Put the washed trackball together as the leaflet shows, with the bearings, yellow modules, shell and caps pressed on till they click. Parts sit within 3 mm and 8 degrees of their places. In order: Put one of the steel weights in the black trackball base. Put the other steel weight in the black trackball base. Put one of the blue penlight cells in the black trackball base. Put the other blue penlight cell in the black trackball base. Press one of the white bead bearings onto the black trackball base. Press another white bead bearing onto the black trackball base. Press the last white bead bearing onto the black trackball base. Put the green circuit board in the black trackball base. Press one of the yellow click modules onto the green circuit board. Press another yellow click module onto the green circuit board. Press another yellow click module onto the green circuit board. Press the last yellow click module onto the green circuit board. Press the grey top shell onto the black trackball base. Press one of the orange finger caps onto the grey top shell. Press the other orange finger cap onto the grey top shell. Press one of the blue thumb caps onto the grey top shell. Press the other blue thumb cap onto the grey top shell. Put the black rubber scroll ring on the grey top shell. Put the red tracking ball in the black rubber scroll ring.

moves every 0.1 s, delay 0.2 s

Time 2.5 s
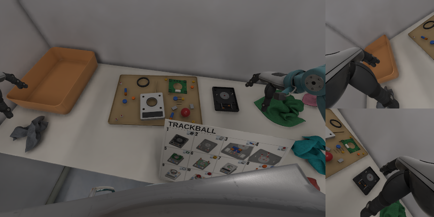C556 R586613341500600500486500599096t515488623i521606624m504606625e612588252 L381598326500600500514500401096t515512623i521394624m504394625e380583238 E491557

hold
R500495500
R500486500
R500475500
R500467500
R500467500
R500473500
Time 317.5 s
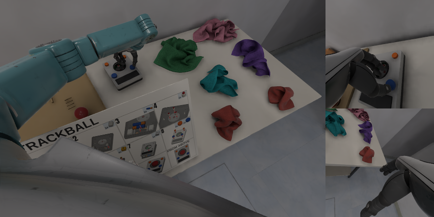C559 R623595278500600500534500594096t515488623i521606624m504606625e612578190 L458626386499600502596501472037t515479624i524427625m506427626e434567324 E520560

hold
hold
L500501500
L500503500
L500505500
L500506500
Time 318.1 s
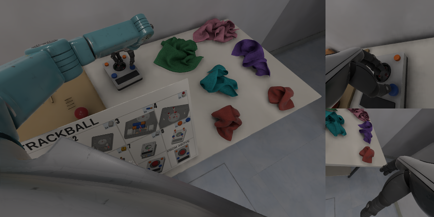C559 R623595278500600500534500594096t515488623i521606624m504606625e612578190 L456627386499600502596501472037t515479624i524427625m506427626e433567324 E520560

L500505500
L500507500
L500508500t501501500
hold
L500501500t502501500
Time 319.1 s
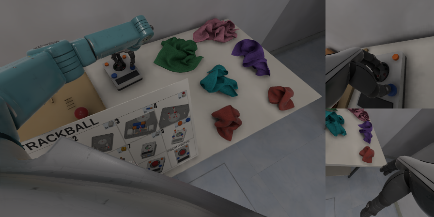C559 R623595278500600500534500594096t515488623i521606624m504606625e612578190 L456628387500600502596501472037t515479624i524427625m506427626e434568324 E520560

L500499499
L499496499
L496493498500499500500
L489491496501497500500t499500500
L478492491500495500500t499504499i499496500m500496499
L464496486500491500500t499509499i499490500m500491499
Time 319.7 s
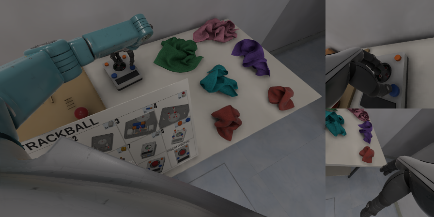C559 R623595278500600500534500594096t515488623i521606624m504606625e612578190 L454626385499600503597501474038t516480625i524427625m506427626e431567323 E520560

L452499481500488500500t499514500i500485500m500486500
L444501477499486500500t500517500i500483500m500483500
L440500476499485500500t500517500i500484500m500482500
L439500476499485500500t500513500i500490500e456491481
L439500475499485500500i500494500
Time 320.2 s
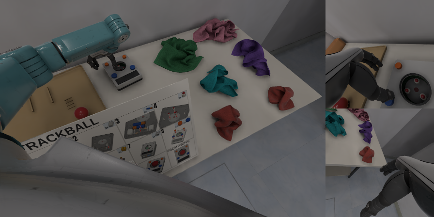C559 R623595278500600500534500594096t515488623i521606624m504606625e612578190 L428625375499600502600501496078t515499625i524406626m506406625e410568316 E520560

L439500475499485500500i500497500
L439500475499485500500
L439500476499485500500
L439500476500485500500
L439500475500485501500
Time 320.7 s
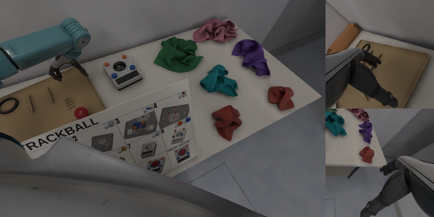C559 R623595278500600500534500594096t515488623i521606624m504606625e612578190 L395625362499600501597501523092t515507625i524400626m506400625e389560304 E520560

L439500475499485501500
L440500476499485500500
L440499476500485500500
L439499475500485500500
L440501475500486500500
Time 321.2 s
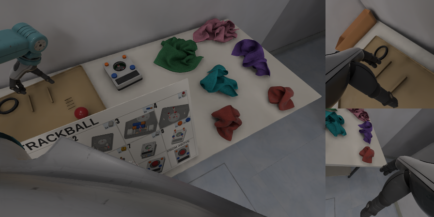C559 R623595278500600500534500594096t515488623i521606624m504606625e612578190 L363625349498600500587501549092t515507625i524400626m506400625e378550294 E520560

L444505477500487500500
L452510481500488500500
L464516486499491501500
L478518491499495501500
L490514496500498501500
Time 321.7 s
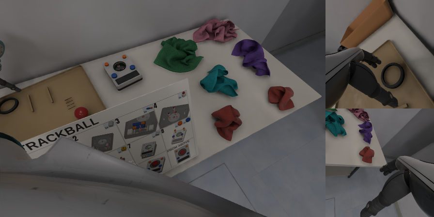C559 R623595278500600500534500594096t515488623i521606624m504606625e612578190 L335629338499600499573501568092t515507625i524400626m506400625e377551293 E520560

L497508499
hold
L501501500500500500500
hold
hold
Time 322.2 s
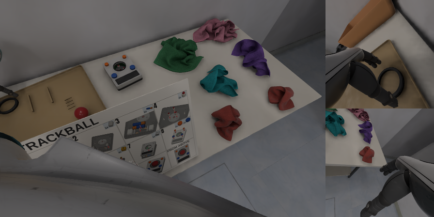C559 R623595278500600500534500594096t515488623i521606624m504606625e612578190 L332633336499600499572501570092t515507625i524400626m506400625e379555294 E520560

L500501501
L500502502499499500500
L501504502
L500505501
L500505500
L500505500
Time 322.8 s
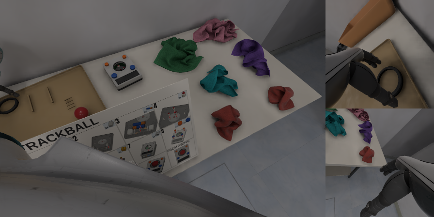C559 R623595278500600500534500594096t515488623i521606624m504606625e612578190 L333634337499600499571502570092t515507625i524400626m506400625e381557295 E520560

L500505500
L500505500
L500505500
L500505500
L499505500
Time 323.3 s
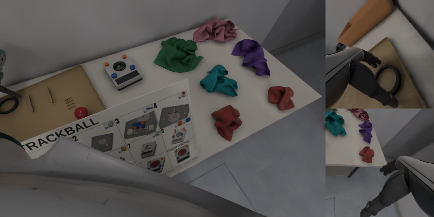C559 R623595278500600500534500594096t515488623i521606624m504606625e612578190 L333637337499600499571502570092t515507625i524400626m506400625e382559296 E520560

L500505500
L501504500
L500500500
hold
hold
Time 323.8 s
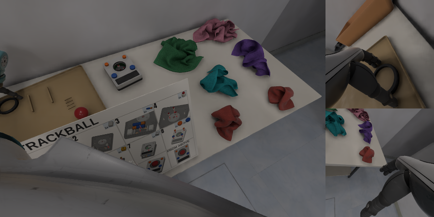C559 R623595278500600500534500594096t515488623i521606624m504606625e612578190 L332638337498600499571502570092t515507625i524400626m506400625e383560297 E520560

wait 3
L500500500
L500499500t500498500i500502500m500503500
Lt500496500i500505500m500505500
Lt500496500m500505500
Lt500496500i500504500m500505500
Lt500496500i500504500m500505500
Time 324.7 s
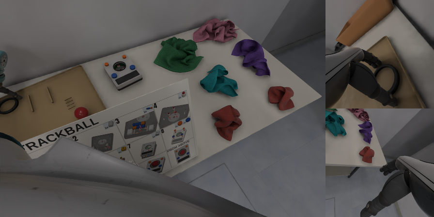C559 R623595278500600500534500594096t515488623i521606624m504606625e612578190 L332638337499600499571502570085t515504625i524404626m506403625e383560297 E520560

Lt500496500i500504500m500505500
Lt500496500i500504500m500505500
Lt500501500i500504500m501500500
Li500504500m500499500
Lt500496500i499500500m500502500
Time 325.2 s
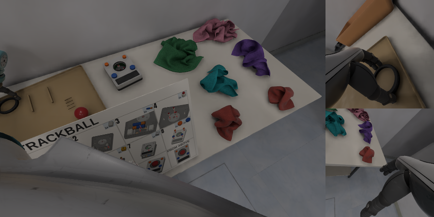C559 R623595278500600500534500594096t515488623i521606624m504606625e612578190 L332638337499600499571502570076t515500624i524409626m506409625e383560297 E520560

Lt500490501i500501500m500504500
Lt501486501i500503500m500506500
Lt500489501
L500499500i500505501m500506500
L500496500
L502490501500501500500
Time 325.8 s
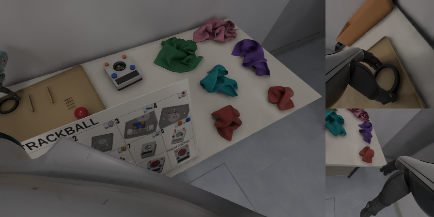C559 R623595278500600500534500594096t515488623i521606624m504606625e612578190 L332638337499600499571502570074t515499625i524410625m506409625e383560297 E520560

L507478503500503500500
L513469506500505500500
L527473512500509500500
L540482517500514499500
L551492522500517499500
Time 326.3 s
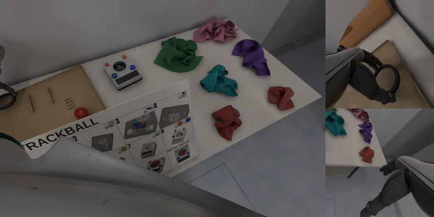C559 R623595278500600500534500594096t515488623i521606624m504606625e612578190 L337628339498600499575502566074t515499625i524410626m506410625e377550292 E520560

L556498525500519500500
L559501526499521500500
L559500526500521499500
L560500527500521499500
L559500526500521500500
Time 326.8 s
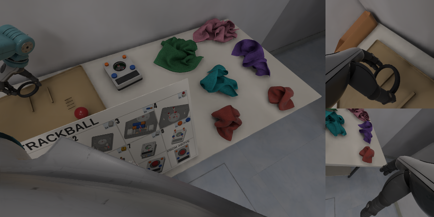C559 R623595278500600500534500594096t515488623i521606624m504606625e612578190 L365625351498600499593503536074t515499625i524410626m506410625e379552294 E520560

L559501526500521500500
L559501526500520499500t501489501i499505500
L560500526500520499500e525515521
L560500526500521500500e527512522
L559500526500521500500
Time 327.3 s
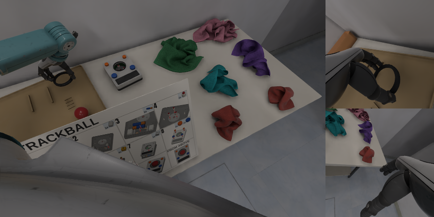C559 R623595278500600500534500594096t515488623i521606624m504606625e612578190 L397624365498600500600502499074t515499625i524410626m506410625e390562304 E520560

L559500526500521500500
L558500526501521500500
L557501525501520499500
L553501523500518499500
L545501520500516500500
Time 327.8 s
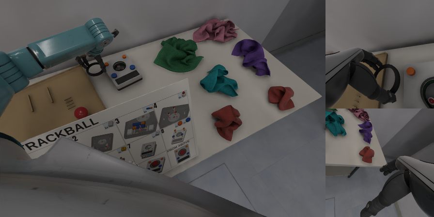C559 R623595278500600500534500594096t515488623i521606624m504606625e612578190 L429624379498600501592502460074t515499625i524410626m506410625e408568315 E520560

L531503514501512500500
L519506508501507499500
L509506504
L502504501500501500500
hold
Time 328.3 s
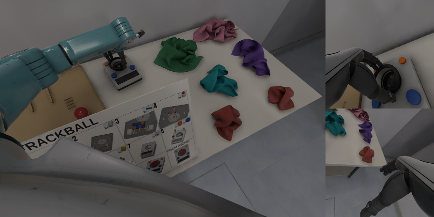C559 R623595278500600500534500594096t515488623i521606624m504606625e612578190 L447626387499600501581502441074t515499625i524410626m506410625e418570319 E520560

hold
hold
hold
L499502500
L498503500501499500500
L498504501
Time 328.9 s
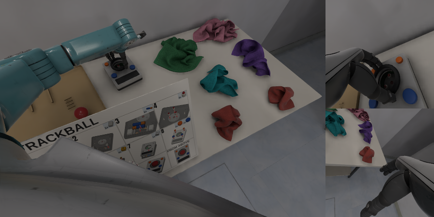C559 R623595278500600500534500594096t515488623i521606624m504606625e612578190 L447627387498600501581502441074t515499625i524410626m506410625e418570319 E520560

L499504500
L500504500
L500504500
L500504500
L500503500
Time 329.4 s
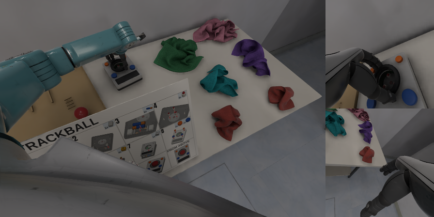C559 R623595278500600500534500594096t515488623i521606624m504606625e612578190 L447629387498600502581502442074t515499625i524410626m506410625e419571318 E520560

L500503500
L500503500
L500500500
hold
hold
hold
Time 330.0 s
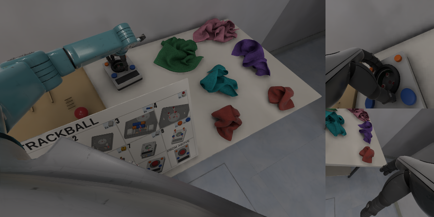C559 R623595278500600500534500594096t515488623i521606624m504606625e612578190 L447630387499600502581502442074t515499625i524410626m506410625e419571318 E520560

Lt500489500
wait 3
Lt500491501i500504500m500505500
L500499500t500496500i500502500m500502500
Lt500501500i500499500m500499500
Lt500501500
Lt500501500i500498500m500498500
Lt500502500i500497500m500497500
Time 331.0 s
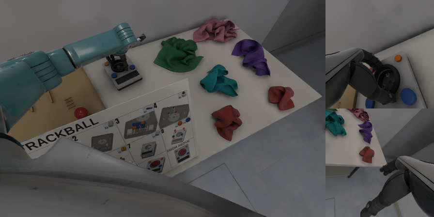C559 R623595278500600500534500594096t515488623i521606624m504606625e612578190 L447630387498600502581502442076t515500624i524409626m506409625e419571318 E520560

Lt500504500i500496500m500496500
Lt500503500i500496500m500495500
Li500497500m500496500
Li500498500
hold
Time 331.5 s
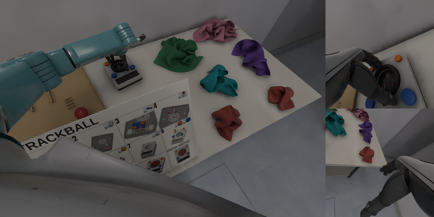C559 R623595278500600500534500594096t515488623i521606624m504606625e612578190 L447630387498600502581502442085t515504624i524404626m506404626e419571318 E520560

Li500499500
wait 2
L500496500500501500500
L500492499500502500500
L497485497500507500500
L493482495500513500500t500497500i500502500m500502500
L488487491500523500500t500495500i500507500m500505500
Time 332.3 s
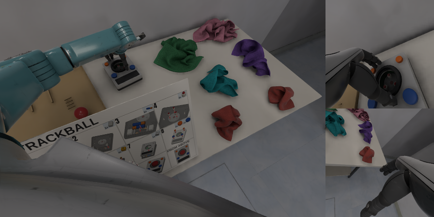C559 R623595278500600500534500594096t515488623i521606624m504606625e612578190 L446626387498600502578503438087t515504624i524402626m506402626e416570318 E520560

L485495486499532499500t500495500i500509500
L483499482499538499500t500495500i500503500m500505500
L482499480500541500500t500495500i500503500m500505500
L481500478500542500500t500498500i499500500m500501500
L481501476499543499500t500494501i500504500m500502500
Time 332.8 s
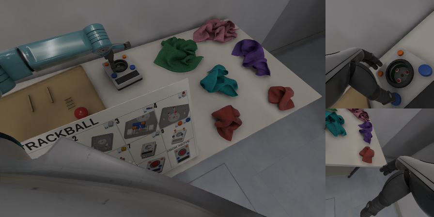C559 R623595278500600500534500594096t515488623i521606624m504606625e612578190 L439623379499600503530503405073t515497624i524409626m506409625e392562306 E520560

L482501473499543499500t500499500i500499500m500501500
L484500471499542499500t500496500i500501500m500503500
L487500474500536499500t500501500m500501500
L489500478500530499500t500499500m500502500
L490501479500526500500t500502500m500500499
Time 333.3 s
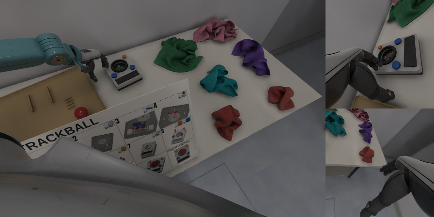C559 R623595278500600500534500594096t515488623i521606624m504606625e612578190 L430623365501600502457502410067t515493625i524411626m506412626e376545292 E520560

L490500478500525500500m500499500
L491500477499526499500m500499500
L492500476499526499500
L491501473500528500500
L491501466500534500500
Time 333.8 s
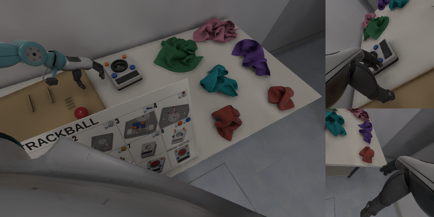C559 R623595278500600500534500594096t515488623i521606624m504606625e612578190 L425623353502600501420502440068t515495625i524411626m506411625e373538287 E520560

L490500461500538500500
L490499458500540500500
L490500458500538500500
L492501464499532500500
L494501473499524500500
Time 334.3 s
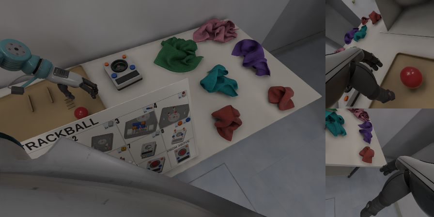C559 R623595278500600500534500594096t515488623i521606624m504606625e612578190 L420622332502600501400502503068t515495625i524411626m506411625e371534284 E520560

L497501484499515500500
L498500492499507500500
L499500497
hold
hold
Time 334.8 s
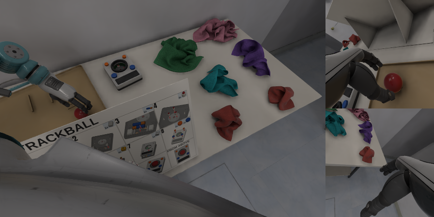C559 R623595278500600500534500594096t515488623i521606624m504606625e612578190 L418623324502600499404502527068t515495625i524411626m506411625e371533283 E520560

L499502499500500501500
L498504498
L499506499
L500508500
L500509500
L499510500
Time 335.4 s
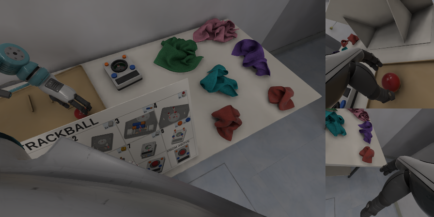C559 R623595278500600500534500594096t515488623i521606624m504606625e612578190 L418625324501600499404502527068t515495625i524411626m506411625e371534284 E520560

L499510500
L500509500
L500509500
L500508500
L500505500
